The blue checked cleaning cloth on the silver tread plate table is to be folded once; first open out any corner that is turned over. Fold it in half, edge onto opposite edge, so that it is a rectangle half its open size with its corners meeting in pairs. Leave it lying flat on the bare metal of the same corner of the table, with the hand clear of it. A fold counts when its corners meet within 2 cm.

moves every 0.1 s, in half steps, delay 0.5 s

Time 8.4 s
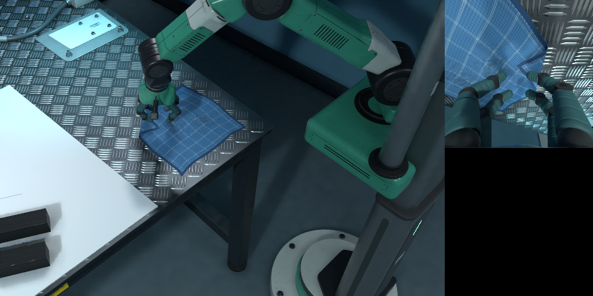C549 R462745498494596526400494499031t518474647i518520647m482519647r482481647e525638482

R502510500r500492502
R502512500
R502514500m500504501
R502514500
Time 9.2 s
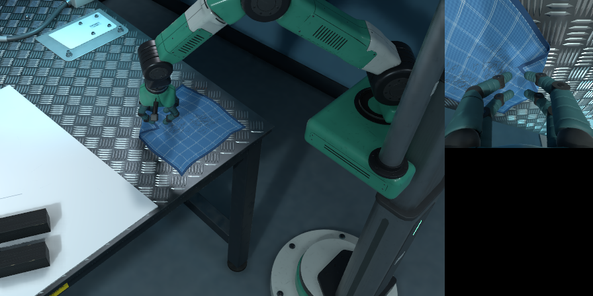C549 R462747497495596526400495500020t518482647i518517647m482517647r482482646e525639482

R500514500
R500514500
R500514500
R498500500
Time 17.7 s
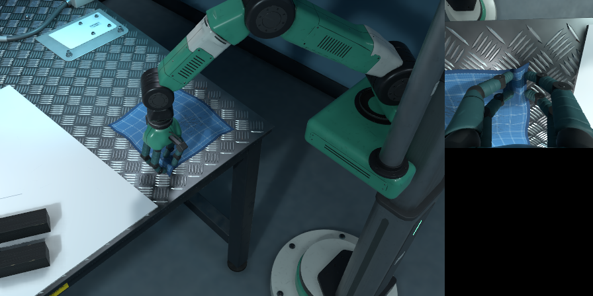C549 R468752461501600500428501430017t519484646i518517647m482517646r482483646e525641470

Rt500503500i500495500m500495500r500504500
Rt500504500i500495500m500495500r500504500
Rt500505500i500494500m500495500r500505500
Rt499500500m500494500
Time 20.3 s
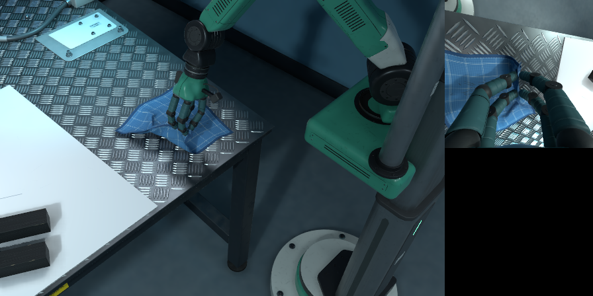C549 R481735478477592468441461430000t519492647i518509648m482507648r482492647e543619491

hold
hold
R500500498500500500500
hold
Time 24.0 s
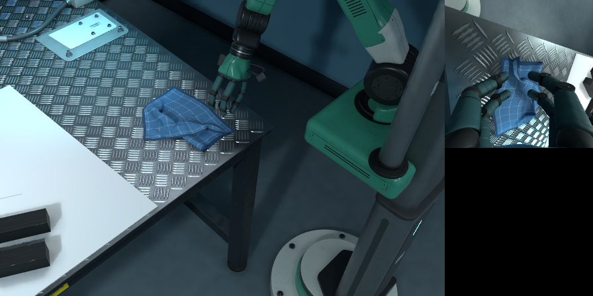C549 R506737497473588461451453427031t519477647i518523646m482523647r482477647e553616509

R466494490508486498500
R432486478517474496500
R408488470524466496500
R408496470526466496500
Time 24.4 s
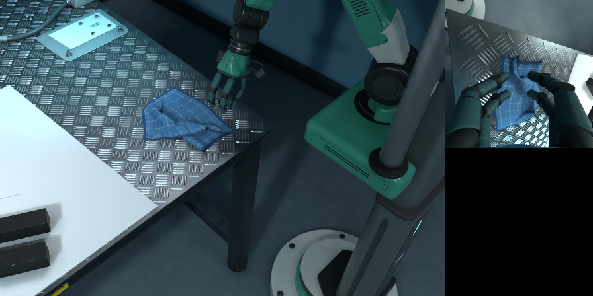C549 R506735498475589463450455426031t519477647i518523646m482523647r482477647e555613506

R408504472523464494500
R406508472523464494500
R408512472523466494500
R412516471524466496500
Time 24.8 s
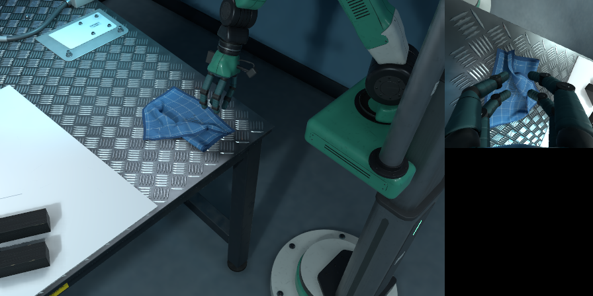C549 R498734495480592466458461418031t519477647i518523646m482523647r482477647e553614503

R412522469524466496500
R414530470524466496500
R424544476524466496500
R439554478522468497500
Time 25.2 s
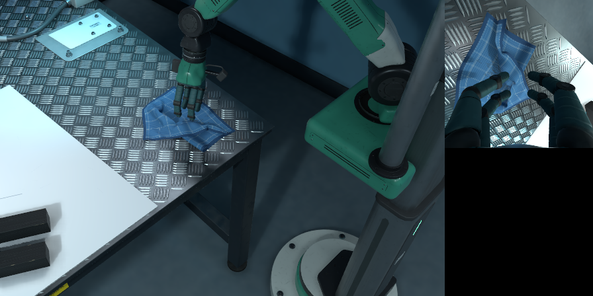C549 R481735490491597478478476405031t519477647i518523646m482523647r482477647e542621495

R466542486516478496500
hold
R498502500
hold
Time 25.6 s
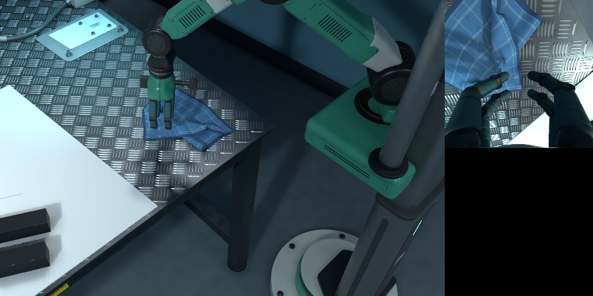C549 R464739485497600492500492400031t519477647i518523646m482523647r482477647e530632488

hold
R500500502
R501502506499500502500
R502506510
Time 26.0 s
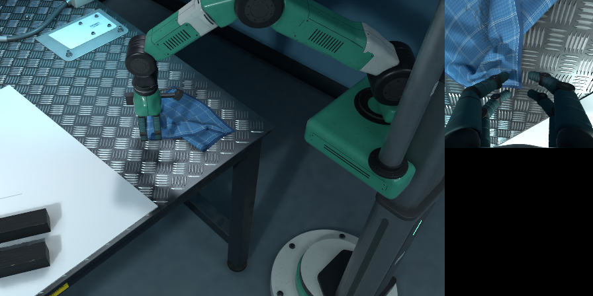C549 R458746483500600501513501401031t519477647i518523646m482523647r482477647e522643482

R502510508
R501512504
R500514500
R500514500
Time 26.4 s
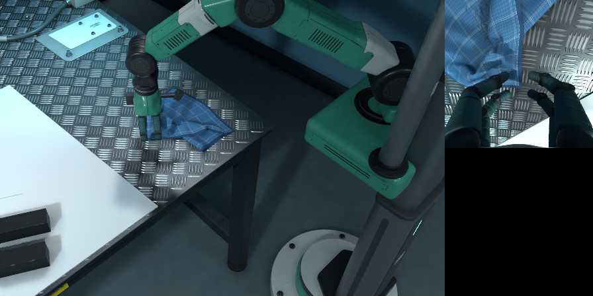C549 R458746483500600501512501401031t519477647i518523646m482523647r482477647e522643482

R500514500
R500514500
R500514500
R500514500
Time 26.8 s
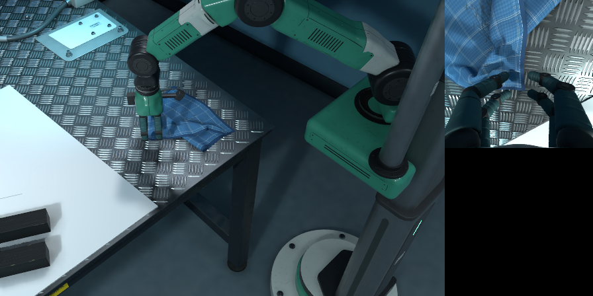C549 R458748484499600500512500401031t519477647i518523646m482523647r482477647e522643483

R500514500
R500512500
R500500500
hold
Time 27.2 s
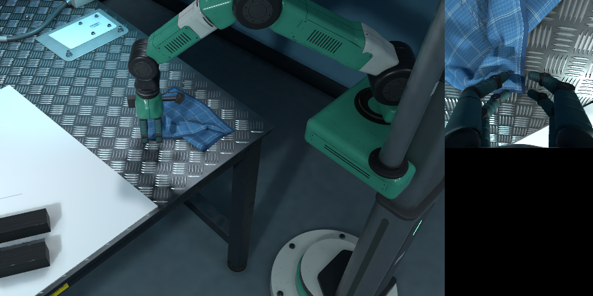C549 R458751485499600500512500401031t519477647i518523646m482523647r482477647e521645483

hold
hold
hold
hold
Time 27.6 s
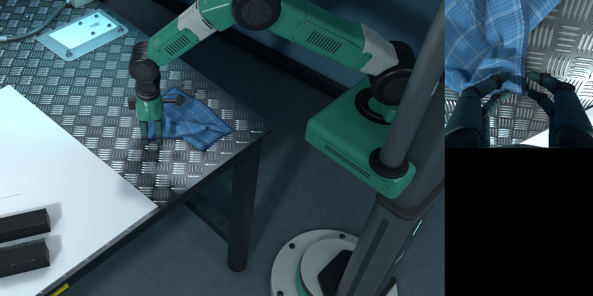C549 R458752485499600500512501401030t519477647i518523646m482523647r482477646e520646483

hold
R500502500
R500504500t500504500i500497500m500497500r500503500
R500506500t500505500i500496500m500495500r500505500
R500508500t500505500i500496500
Rt500505500i500496500m500495500r500504500
Rt500504500i500496500m500495500r500504500
Rt500504500i500496500m500495500r500504500
Rt500504500i500496500m500495500r500504500
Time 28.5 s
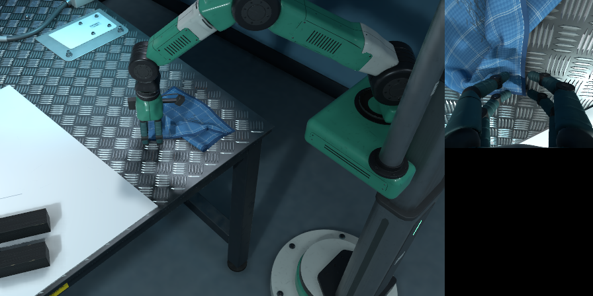C549 R458752485499600500512500401028t519478647i518522646m482522647r482478646e521646484

Rt500504500i500496500m500495500r500504500
Rt500503501i500496501m500495500
R502508500t500503501i500496501m500495500r500503501
Rt500503501i500501500m500495500r500503501
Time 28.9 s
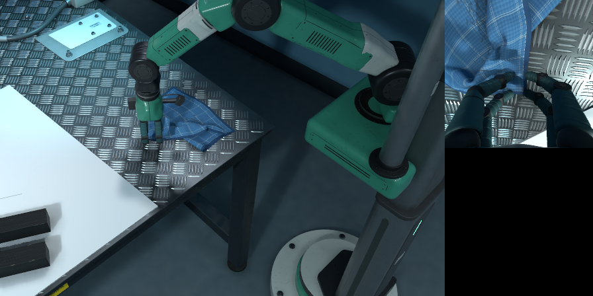C549 R458752485499600500512501401017t519485646i518518646m482516647r482484646e520646483

Rt500504500i500502500m500495500r500504500
R500508500t500505500m500494500r500505500
Rt500504500m500494499r500504500
Rt500504500m500494499r500504500
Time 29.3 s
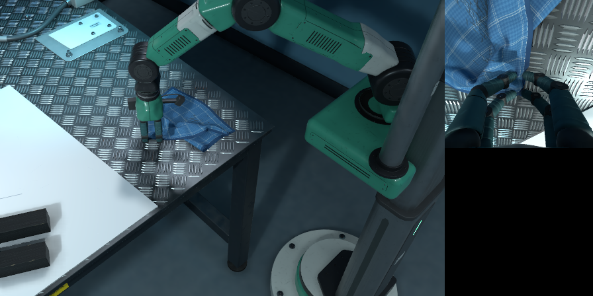C549 R458752485499600500512500401009t519490646i518514646m482511647r482488646e520646483

Rt500505500m500493499r500505500
Rt500502499i500495498m500494497r500505498
Rt500505497i500489496m500488494r500511495
Rt500506497i500487496m500486494r500513495
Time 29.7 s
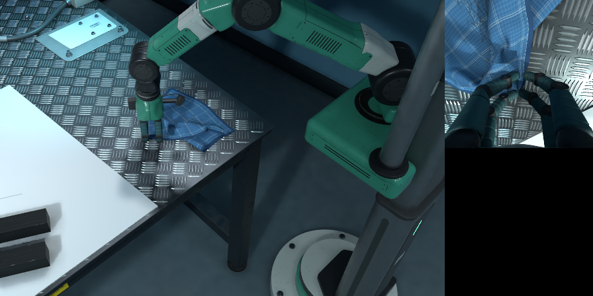C549 R458752485499600500512500401005t519495646i518515647m482507647r482491646e521646483

Rm500486494
hold
Rr500512495
hold
hold
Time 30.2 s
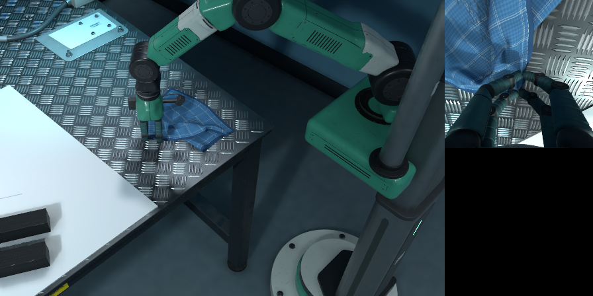C549 R458752484498600500512500401000t519498646i518514646m482506647r482492647e521646483

R502496500496504501500
R504492501492508500500
R507482502488512501500
R507478504486514502500
R505482503490510502500
R503492503
hold
R500500500
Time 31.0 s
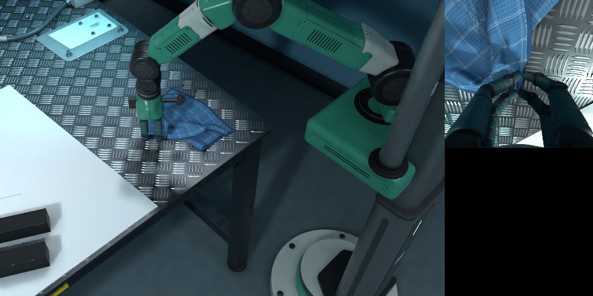C549 R458751484498600498510498401000t519498647i518513646m482506647r482492647e521645484

hold
R502486508494506501500
R505462521485516506500
R512446538478524510500
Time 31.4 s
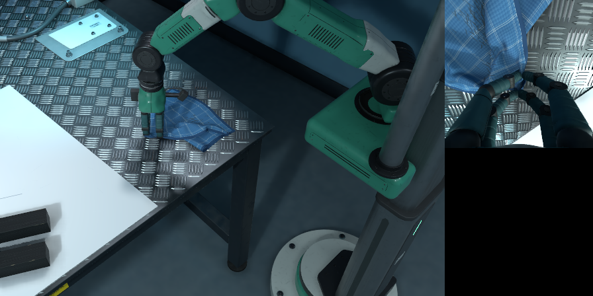C549 R459748485497600492504492400000t519498647i518513646m482504647r482493647e523642487

R518446547475526508500
R520458555475528506500
R521466559475528506500
R523474564473528507500
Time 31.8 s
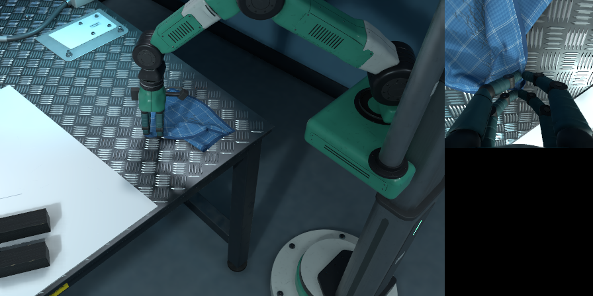C549 R460747485496599490501490401000t519498647i518513646m482504647r482493647e523641487

R524480568473526507500
R523490573473526507500
R523498573475528508500
R522508571475528508500
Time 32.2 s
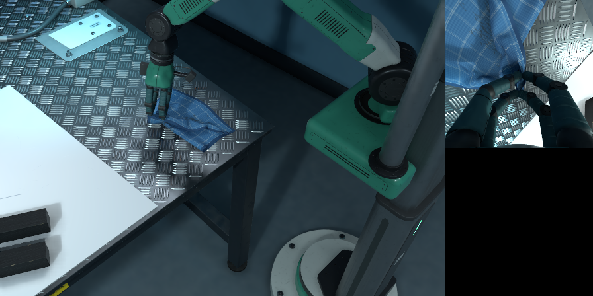C549 R463737494487596476485474405000t519498647i518513646m482504647r482493647e530633496

R520518569475528506500
R516520556479522505500
R508512531
hold
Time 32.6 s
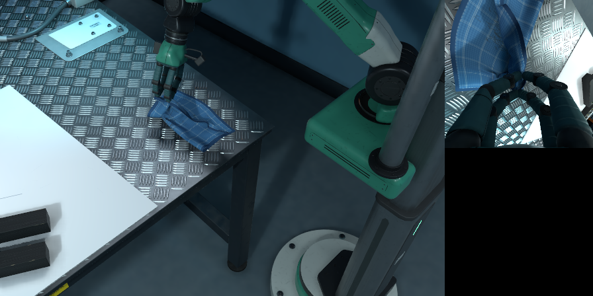C549 R467734507477590462470457415000t519498647i518513647m482504647r482493647e536630508

R500500500500500500500
hold
hold
hold
